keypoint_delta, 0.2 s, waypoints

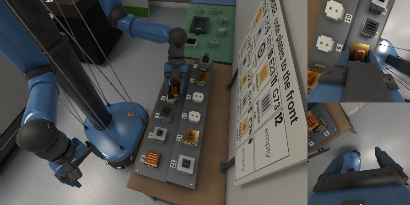R -253 554 121, 17 98 -12, -58 0 -82, 94. L 53 590 462, -5 91 -42, -99 0 12, 53. Base. Camera 685, -6 83 56, 100 7 0

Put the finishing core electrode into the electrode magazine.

R499500500 L498513513498499510475498494 B500500500
